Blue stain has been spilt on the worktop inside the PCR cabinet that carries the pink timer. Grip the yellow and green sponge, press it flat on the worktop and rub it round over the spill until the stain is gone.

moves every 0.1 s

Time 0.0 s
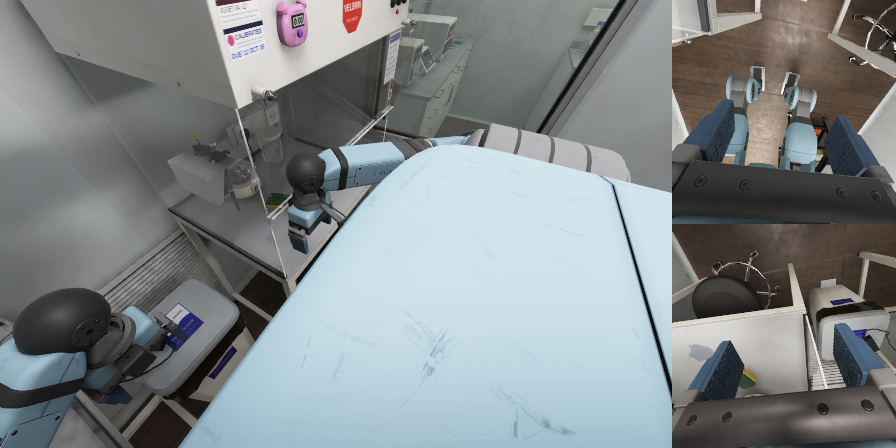C549 R487621349500600500450500413094e582583379 L422623281500600500549500587094e396614192

hold
R501507498500504503500
R504518496501509507500
R506528495502516511500
R507535496501522515500e531497483
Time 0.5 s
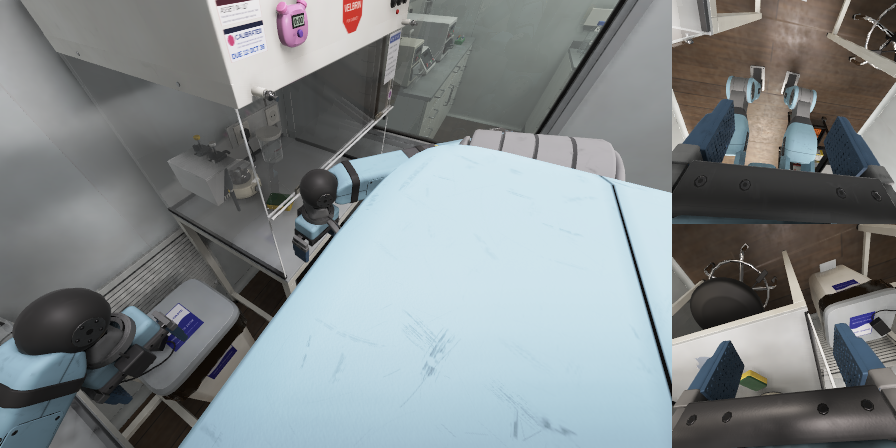C549 R489631348488599503435494424094e588581377 L422623281500600500549500587094e396614191

R507538499498528518500e537505473
R506538503496532519500e539517462
R504536509493535518500e538527452
R503531514490535517500e533534444
R500527519488535516500e525536443
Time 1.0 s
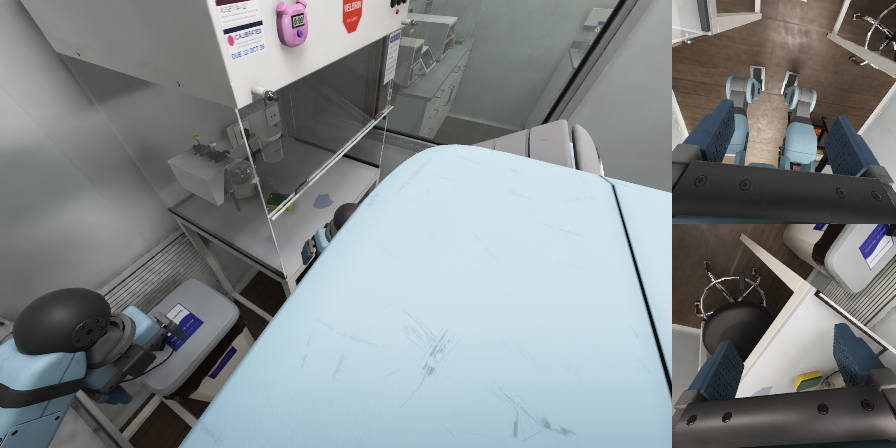C549 R491650352459591508410461478094e608591354 L422623281500600500549500587094e396614192

R497523524486535515500e514537446
R494520529484534514500
R492517532482534514500
R489513536481533513500
R486511541479532513500
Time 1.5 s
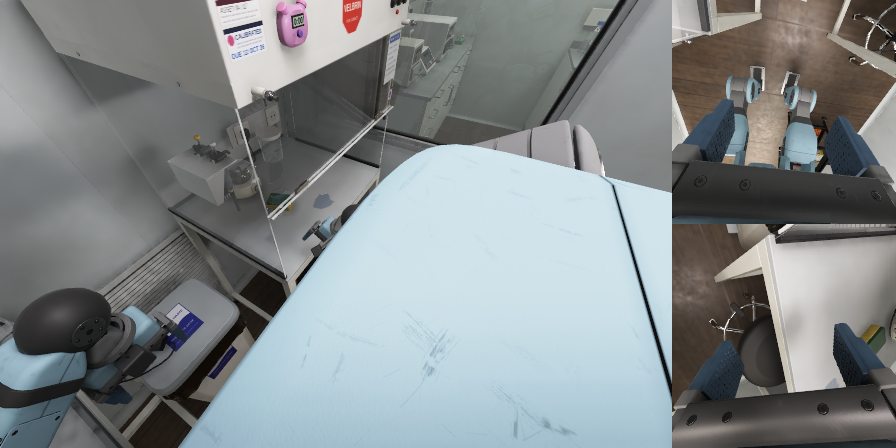C549 R487659370442581512432445549094e608611331 L422623281500600500549500587094e396614192

R482509546478531512500
R479507550477530511500
R476504552478528510500e456530502
R473502553479525509500e452527509
R471501553480522508500e450520517
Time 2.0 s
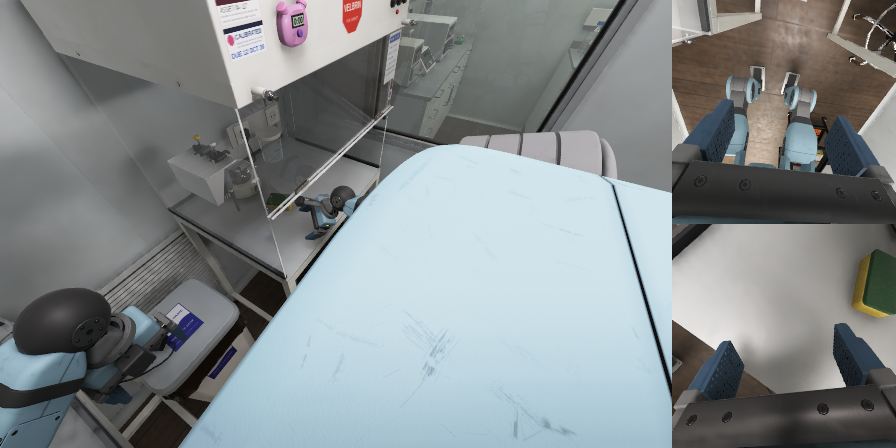C549 R474662398433573512481468593094e587627331 L422622281500600500549500587094e396614192

R470500553482519506500e449514522
R469499552484516505500e448508526
R468498551486514505500e448503528
R468498547489511504500e451498528
R471498541492508502500e456495526
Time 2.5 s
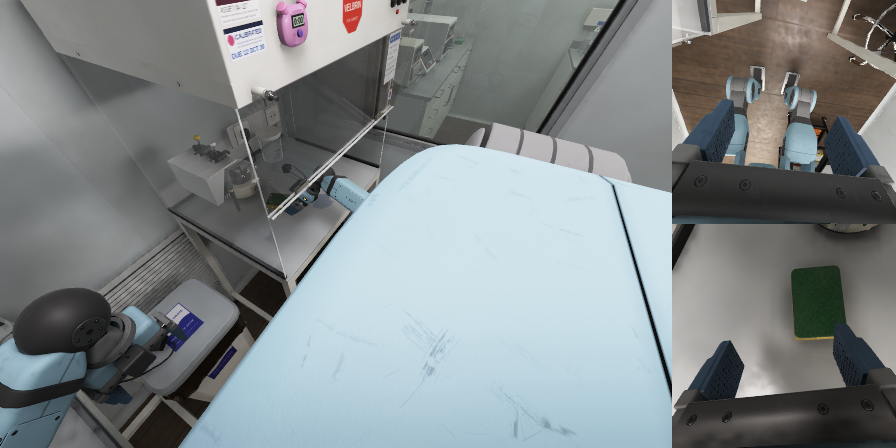C549 R457662426429570510509495599094e559631345 L422623280500600500549500587094e396614191

R477498533495506501500e464493520
R483498523496504501500e474493515
R490498513e485496509
hold
R500499501
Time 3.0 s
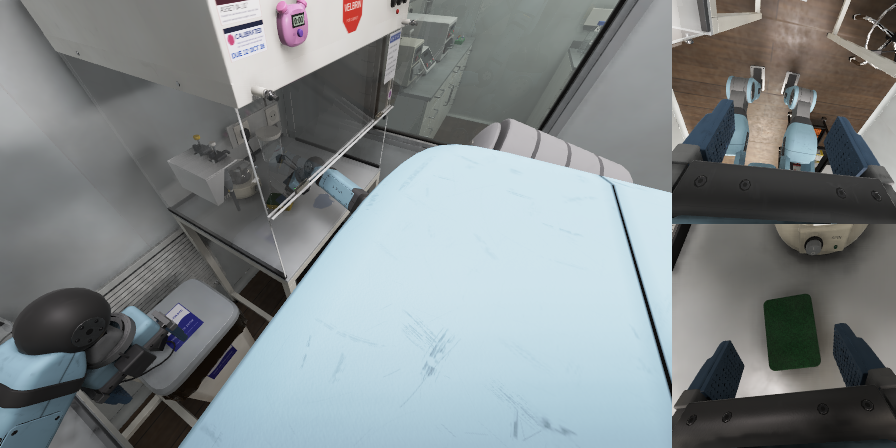C549 R451662434429570510514500599094e547628352 L422623280500600500549500587094e396614192

hold
hold
R495500502
R488500505
R484505507500501500500
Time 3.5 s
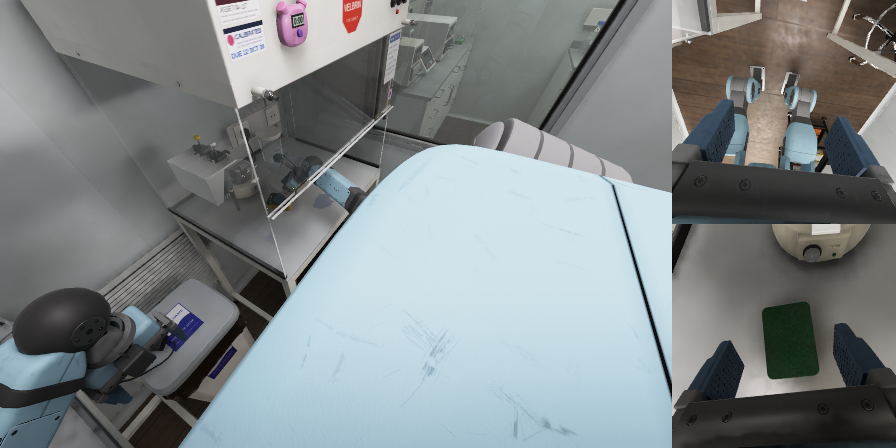C549 R448662436429569510514500599094e544627353 L422622281500600500549500587094e396614192

R484511507
R487515505
R492517502
R496516500
R497511501
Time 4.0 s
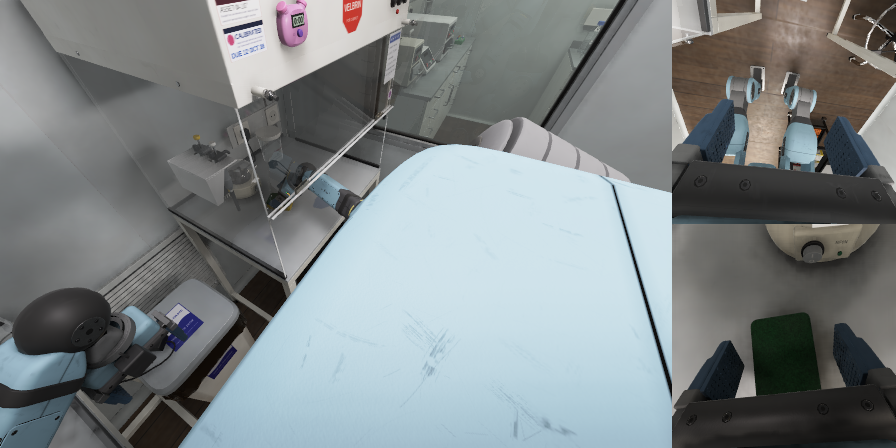C549 R443670438429570511515500599094e537627354 L422622281500600500549500587094e396614192

R498506501
hold
hold
R500500500500501500460
R500501500500501500460
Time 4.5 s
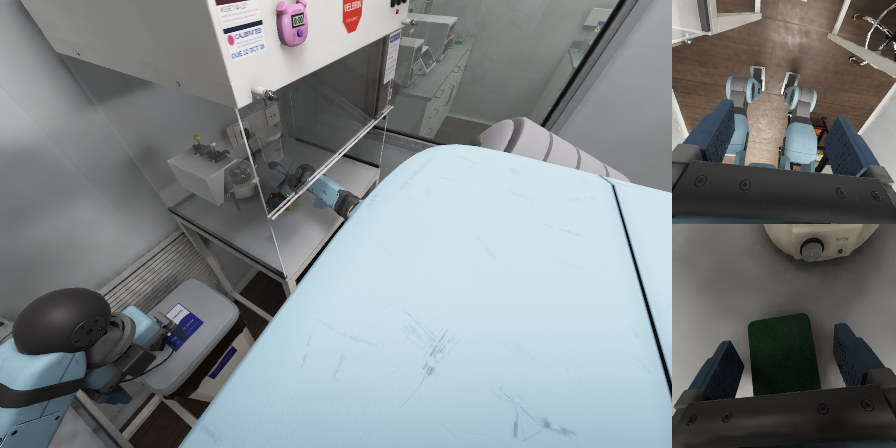C549 R442671438429569511515500599094e536627354 L422622281500600500549500587094e396614192

R500501499500500500460
R501500500500499500460
R501500500
hold
hold
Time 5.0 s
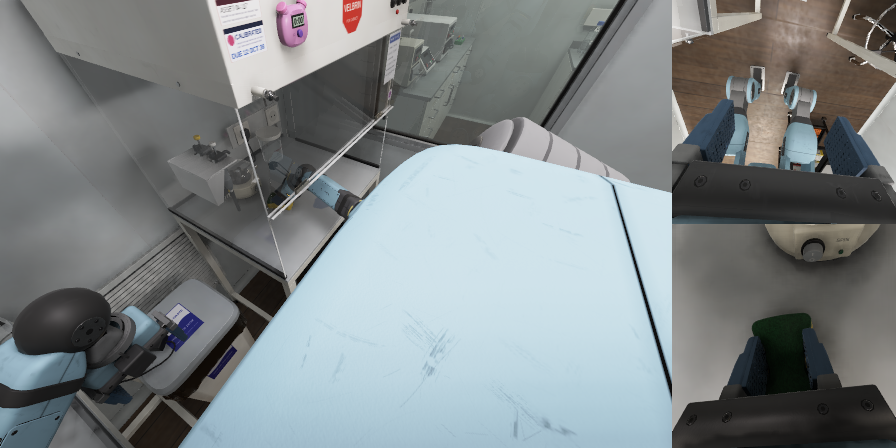C549 R442671438429569511515500599038e536627355 L422622281500600500549500587094e396614192

hold
hold
hold
R505495499e504502497
R513489498
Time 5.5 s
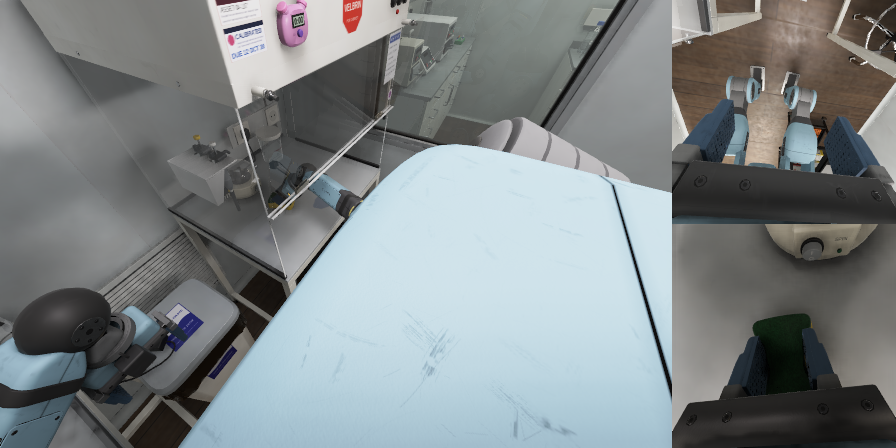C549 R444669438429569511515500599038e537627354 L422623281500600500549500587094e396614191

R526487497
R537489496
R541494496e535503491
R542500495e533503488
R542505495e532502488
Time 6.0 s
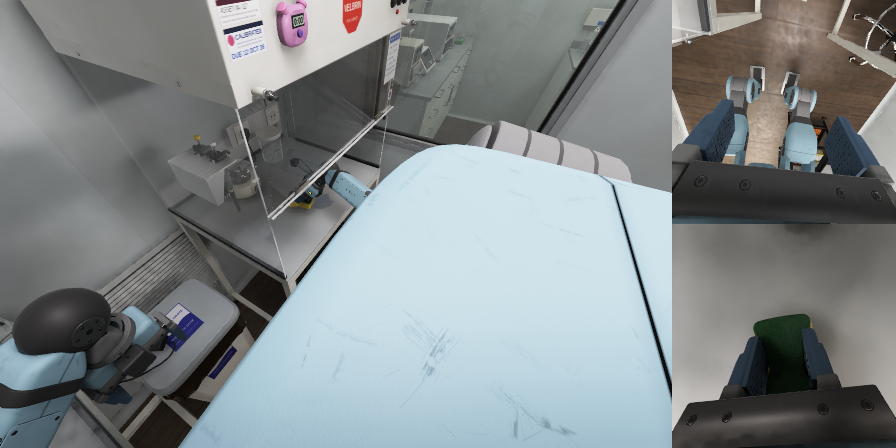C549 R465666435429570511515500599038e555629349 L422623281500600500549500587094e396614192

R540508496
R534512496
R527514497
R517515498
R508514499
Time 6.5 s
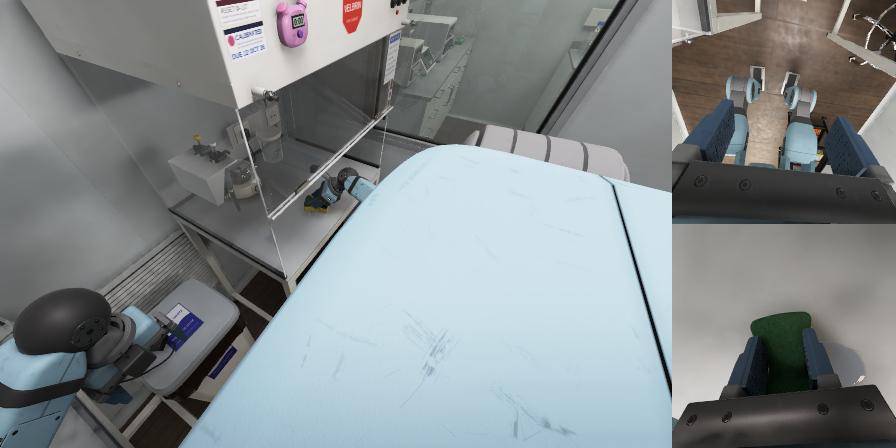C549 R480672434428569511515499599038e566629345 L422623281500600500549500587094e396614192

R504512499
hold
hold
hold
R515506497e508501494
